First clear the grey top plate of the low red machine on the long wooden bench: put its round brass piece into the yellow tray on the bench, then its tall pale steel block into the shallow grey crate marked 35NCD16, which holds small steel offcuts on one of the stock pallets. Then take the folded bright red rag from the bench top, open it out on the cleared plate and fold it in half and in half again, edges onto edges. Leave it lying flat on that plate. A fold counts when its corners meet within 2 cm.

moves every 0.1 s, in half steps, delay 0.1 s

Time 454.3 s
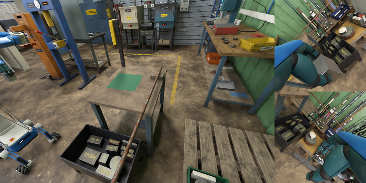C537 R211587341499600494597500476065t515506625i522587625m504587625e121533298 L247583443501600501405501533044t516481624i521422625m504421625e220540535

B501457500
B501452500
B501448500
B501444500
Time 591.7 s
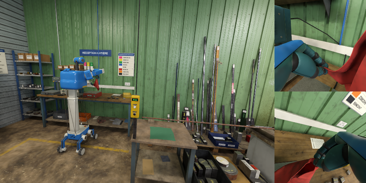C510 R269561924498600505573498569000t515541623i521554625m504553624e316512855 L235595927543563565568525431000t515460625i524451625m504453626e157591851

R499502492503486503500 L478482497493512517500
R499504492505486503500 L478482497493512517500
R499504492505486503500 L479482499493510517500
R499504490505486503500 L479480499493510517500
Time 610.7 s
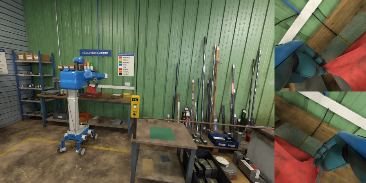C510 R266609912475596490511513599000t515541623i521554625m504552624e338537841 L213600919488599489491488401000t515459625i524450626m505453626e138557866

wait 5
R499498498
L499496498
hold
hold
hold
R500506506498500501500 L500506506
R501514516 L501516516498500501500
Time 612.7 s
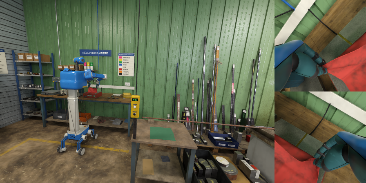C510 R267617920476596486511517598000t515541623i521554625m504552624e333541846 L214609928487598484491483402000t515459625i524450626m505453626e144560868

R502520518497500499500 L502522520497500499500
R501520516497498499500 L500522521496500499500
R501518516497498499500 L502522520497500499500
R501518516497500499500 L502522520497500499500
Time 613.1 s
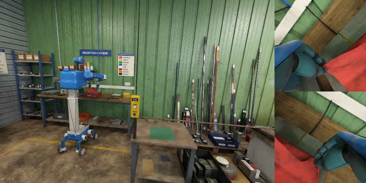C510 R267622924477596483510519598000t515541623i521554625m504552624e329543848 L215615932488598482491480402000t515459625i524450626m505453626e147561868

R502518518497500497500 L500522521497500499500
R502518518495500497500 L502520520497500499500
R502520518 L500520521497498499500
R501520516497500499500 L502522518497498497500
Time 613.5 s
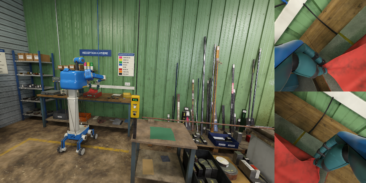C510 R268626928478596480510522597000t515541623i521554625m504552624e325546851 L215620937489597479491478403000t515459625i524450626m505453626e151563869

R503520516 L502522518
R503520516497500499500 L502522518499500496500
R503520516499500496500 L502520518499500496500
R501520516499500496500 L502522518499498496500
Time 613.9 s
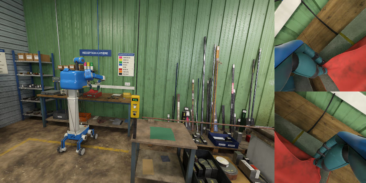C510 R268631932479595479510524597000t515541623i521554625m504552624e321549853 L216625941491597477491476403000t515459625i524450626m505453626e156564870

R501518516 L502522518499498496500
R501518515499500498500 L499522517499498496500
R499514511499498498500 L500516513499500496500
R500508506 L501510508
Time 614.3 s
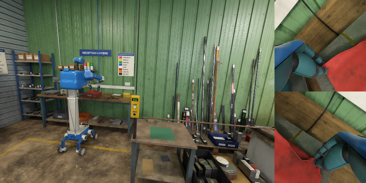C510 R269635936481596477511525596000t515541623i521554625m504552624e315552855 L216630946494597475491475404000t515459625i524450626m505453626e161566870

R500500500499500498500
hold
hold
R499496498
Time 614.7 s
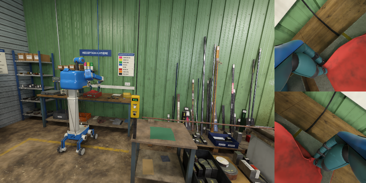C510 R269637937482596477510526596000t515541623i521554625m504552624e313553855 L216632947495597475491475404000t515459625i524450626m505453626e162566870

hold
hold
hold
hold
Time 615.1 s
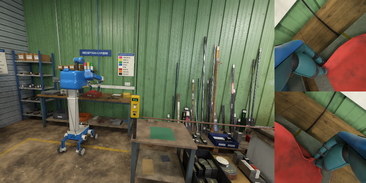C510 R269637937482596477510525596000t515541623i521554625m504552624e313553855 L216632947495597475491475404000t515459625i524450626m505453626e162566870

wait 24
R502494499 L501496502
R503494503t501509497i499493498m501500500 L500496506t502486495i496509496m500503497
R504492507t501499499i500501499m500506501 L501494508t501498498i497499499m499493499
R504494505t500490500i500508500m500510501 L502496508t501509499i498489500m500486500
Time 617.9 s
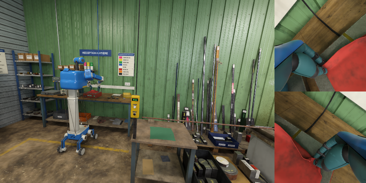C510 R269636938482596477510525596000t515541623i521554625m504553624e313553855 L216632948494597475491475404000t515459625i523450626m504452626e163566870

R503494501t500488501i500510500m500510501 Lt501513500i499490499
Lt501513501i499487500m500489500
Lt500506500i500493500m500495499
Lt500502500i500497500
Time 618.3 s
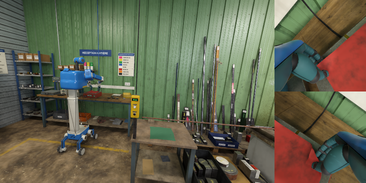C510 R270636939482596477510526596017t515531624i521563625m504563625e312552856 L217632949494597475491475404016t515469624i521439625m504438626e165565871

hold
hold
R502496499 L498496501t500499500
R505496503 L499496503
R509496508 L499494509
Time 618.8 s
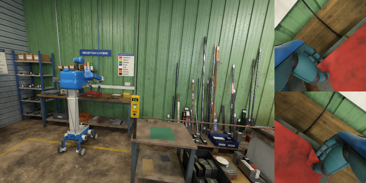C510 R270636939482596477510525596020t515529624i521565625m504564625e312552856 L216632949494597475491475404021t515471624i521435625m504436625e165565871

R512494511 L496496514
R514494512 L495496516
R516492512 L496496514
R514490510502500499500 L497490511502500499500
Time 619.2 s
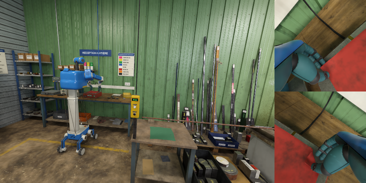C510 R272636941482596477510526596020t515529624i521565625m504564625e311553856 L216631952495597475491475404020t515470624i521436625m504436625e168564872

R511486507504500499500 L497486509504500499500
R507482502507500496500 L497480505508500498500
R504480499509498495500 L498478501510500499500
R502478499509498495500 L497476499510500499500
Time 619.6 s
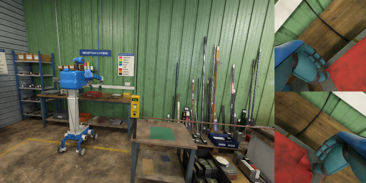C510 R275634944483596479511523597020t515529624i521565625m504564625e311552856 L215630955495597477491477403020t515470624i521435625m504436625e168563872

R499476498509500495500 L499474496510500499500
R501476497511500494500 L499474496510500499500
R501478497511498494500 L499476496510500499500
R501478497511498494500 L499474496510500499500
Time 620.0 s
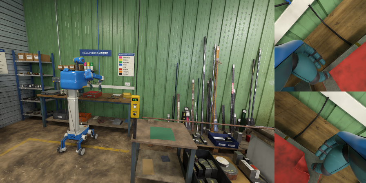C510 R275630944487598485511516598020t515529624i521565625m504564625e315549856 L215625955496599485490484402020t515470624i521436625m504436625e163563871

R501476497509500495500 L501474496510500499500
R499482498507500496500 L499480498508500499500
R501488497 L499488498
R499494498502500499500 L499492498502500499500
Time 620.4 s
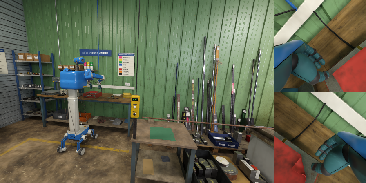C510 R276626945490599491510510599020t515529624i521565625m504564625e317546855 L215621955497600491491491401020t515470624i521436625m504436625e159563871

hold
hold
hold
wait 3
L499496496
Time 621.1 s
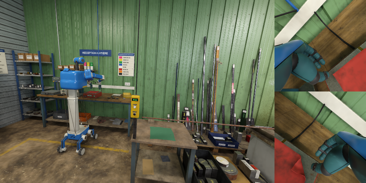C510 R276625945491599492510509599020t515529624i521565625m504564625e318546855 L215620956497600492490492401020t515470624i521436625m504436625e158563871

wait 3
R498496494501500497500t500505500i500496500m500496500 L500496487502500499500e492496501
R493498492 L500494475506500500500
R487500485503500495500t500505500i500496500m500496500 L497492453510500499500
R479502481505500490500t500504500i500496500m500496500 L497492432514500498500
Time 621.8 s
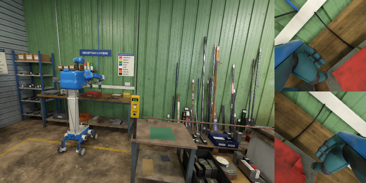C510 R276625945492599493511508599014t515532624i521562625m504561625e318546855 L215620954497600494491494401020t515470624i521436625m504436625e155563870

R476502478505500490500t500504500i500496500m500496500 L496490422516500497500
R476502478505498490500t500504500i500496500m500495500 L495490420516500497500
R479502480505500490500t500504500i500496500m500495500 L496492422514500498500
R479504480505500490500t500504500i500496500m500495500 L497492421515500499500
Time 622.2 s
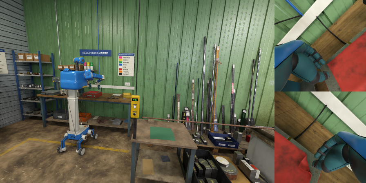C510 R272626942498600496511504599005t515537624i521557625m504556625e317545855 L215618940499600505491505401020t515470624i521436625m504436625e143567864

R479504480505500490500t500504500i500495500m500496500 L498492423515500499500e461514471
R481504481503500491500m500499500 L498492423516500497500
R479504481t500505498i500497499m500498499 L499492425516500497500
R479504481t501511496i499494497m500496498 L498494423515500499500
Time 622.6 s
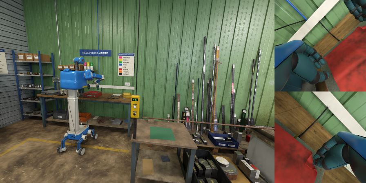C510 R268627938505600499511501599000t515541625i521553626m504551625e315545856 L214617924500599516491516402020t515470624i521436625m504436625e134570857

R479504480t502516494i499490496m500495498 L499494425515500499500
R481504481i499490496m500495498 L499494425516500499500e478516471
R482506483 L496494423516500499500
R482506483 L497494425514500498500
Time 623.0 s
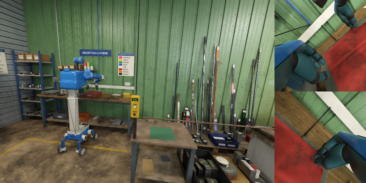C510 R264629935506600499511500599000t515544624i521552625m504549624e314546857 L213616909501596527491527404020t515470624i521436625m504436625e128575851

R481506481 L498496442510500499500
R484506482 L498496463508500499500
R488508489 L501496483
R494512494
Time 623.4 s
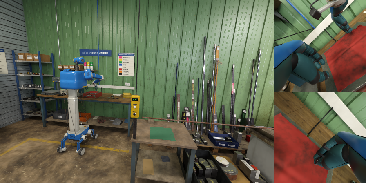C510 R260630932506600499511500599000t515544624i521552625m504549624e313548857 L213615898502594535491535407020t515470624i521436625m504436625e126578845

R499514498
R502516499
R502514499
R501514497
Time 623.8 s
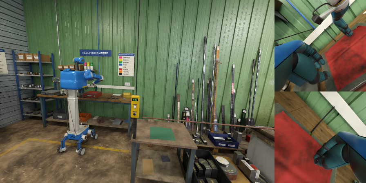C510 R259634931506600499511501599000t515544624i521552625m504549624e312549857 L213615897502594535491535407020t515470624i521436625m504436625e126579845

R501510497
R504504499
R504500499
hold
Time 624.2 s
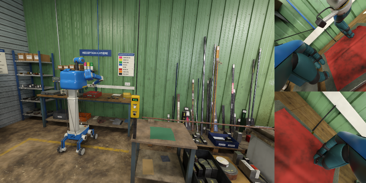C510 R259636931506600499511501599000t515544624i521552625m504549624e311551857 L213615897502594535491535407020t515470624i521436625m504436625e126578845

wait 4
L501498497
hold
hold
R502496499 L501498497
R505496503
R510496505
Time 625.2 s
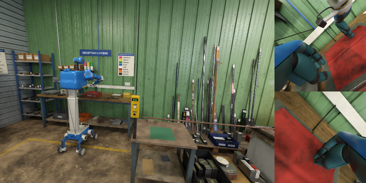C510 R260636932506600499511501599000t515544624i521552625m504549624e311551857 L213615897502594535491535407020t515470624i521436625m504436625e126579845

R513498508
R516498510
R516498512
R518496511
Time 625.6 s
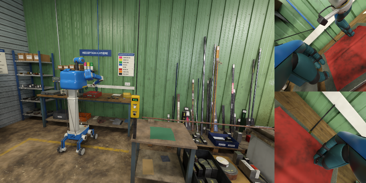C510 R262636933506600499511501599000t515544624i521552625m504549624e311551857 L213615897502594535491535407020t515470624i521436625m504436625e126579845

R516496512
R516496512
R516498512
R516498512
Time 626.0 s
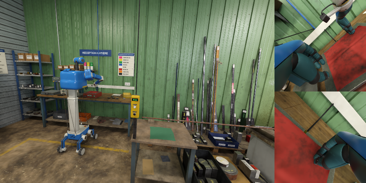C510 R265636936506600499511501599000t515544624i521552625m504549624e312551857 L213615897502594535491535407020t515470624i521436625m504436625e126579845

R518498511
R516496510
R516496510
hold
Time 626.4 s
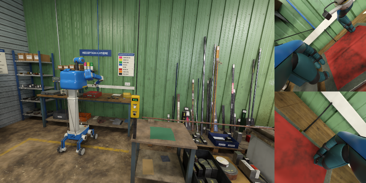C510 R268636939506600499511501599000t515544624i521552625m504549624e312551857 L213615897502594535491535407020t515470624i521436625m504436625e126579845

R504496501
hold
hold
R507498502
R513498508
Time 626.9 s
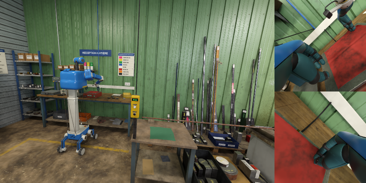C510 R270636940506600499511500599000t515544624i521552625m504549624e312551857 L213615897502594535491535407020t515470624i521436625m504436625e126579845

R518498511
R518498511
R518496511
R518498509
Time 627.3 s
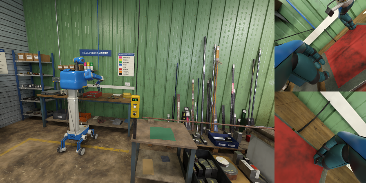C510 R273636943506600499511501599000t515544624i521552625m504549624e312551857 L213615897502594535491535407020t515470624i521436625m504436625e126579845

R518498509
R518498509
R516498510
R516498510
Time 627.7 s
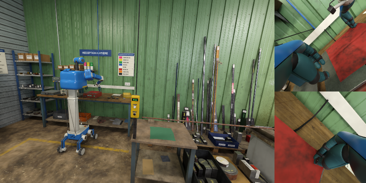C510 R276636945506600499511501599000t515544624i521552625m504549624e312551856 L213615897502594535491535407020t515470624i521436625m504436625e126579845

R518498509
R518496511
R518494509
R516492510
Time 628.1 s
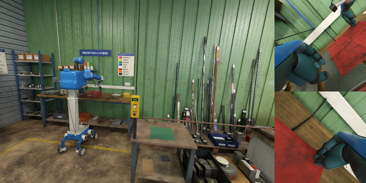C510 R280636948506600499511501599000t515544624i521552625m504549624e311551857 L213615897502594535491535407020t515470624i521436625m504436625e126579845

R518490509
R516488510
R515486508
R510484505
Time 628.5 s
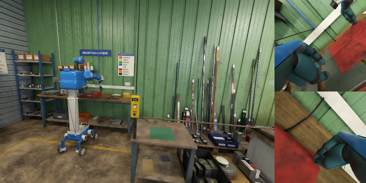C510 R283635950506600499511501599000t515544624i521552625m504549624e311551857 L213615897502594535491535407020t515470624i521436625m504436625e126579845

R509482503
R506480500
R504476499
R502476499
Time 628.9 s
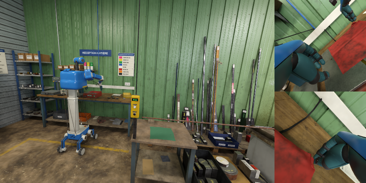C510 R285632951506600499511501599000t515544624i521552625m504549624e312549857 L213615897502594535491535407020t515470624i521436625m504436625e126579845

R502480499
R501488497
hold
hold
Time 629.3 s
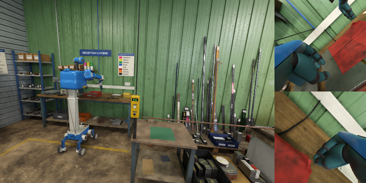C510 R285629952506600499511500599000t515544624i521552625m504549624e313547857 L213615897502594535491535407020t515470624i521436625m504436625e126579845

Lt500494500i500495500m500495500
Lt500495500i499492501
Lt500495500i499491501m500493501
Lt501495500i500491501m500492502
Li500491501m500492502
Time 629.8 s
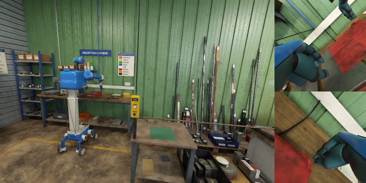C510 R285629952506600499511500599000t515544624i521552625m504549624e313547857 L213615897502594535491535407022t515465624i520427626m504429625e126579845

Lt500498500i500491500m500493501
Li500491500m500494500
Li500491500m500494500
Li501491499m500494499
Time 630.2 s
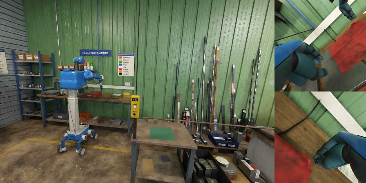C510 R285629952506600499511501599000t515544624i521552625m504549624e313547857 L213615897502594535491535407030t516462624i520415626m504420627e126579845

Li501493499m500494500
Lt500499500i500494499m500494500
Lm500493500
Lm500494499
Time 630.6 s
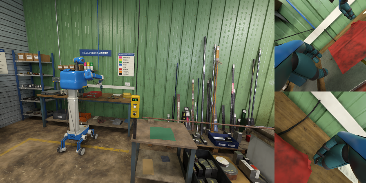C510 R285629952506600499511501599000t515544624i521552625m504549624e313547857 L213615897502594535491535407038t516462624i521406626m504412627e126579845

L501498497498500501500m500494499
L504500499496500501500
L508504499492500501500
L513510500486500502500
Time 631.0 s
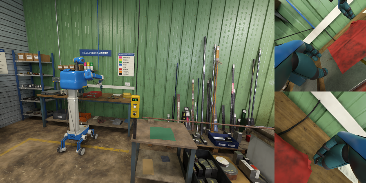C510 R285629952506600499511500599000t515544624i521552625m504549624e313547857 L213616898502594533491533406041t516462624i521405625m504406626e126579845

L515512499482500502500
L517512501480500502500e520494523
L517512501480500502500
L517514501480500502500
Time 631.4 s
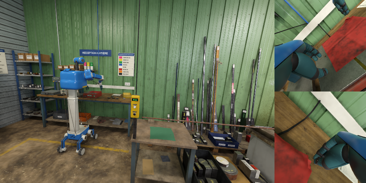C510 R285629952506600499511500599000t515544624i521552625m504549624e313547857 L216619898501598521491521403041t516461624i521405625m504406625e129579848

L517514501480500502500
L517514501480500502500
L517514501480500502500
L518512503480500502500
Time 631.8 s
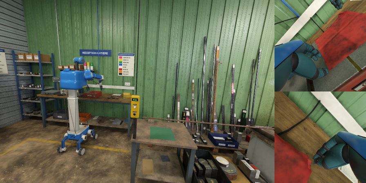C510 R285629952506600499511500599000t515544624i521552625m504549624e313547857 L220623898499600507491507401041t516461624i521405625m504406625e134579852

L516514503482500502500
L511518503486500502500
L506522500492500501500
L504524499
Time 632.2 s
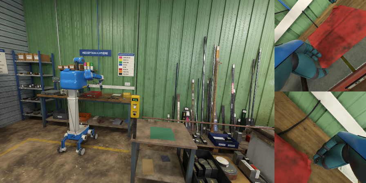C510 R285629952506600499511501599000t515544624i521552625m504549624e313547857 L223627899497600495491495401041t516461624i521405625m504406625e139579854

L501522497
L499514498
L499508496
hold
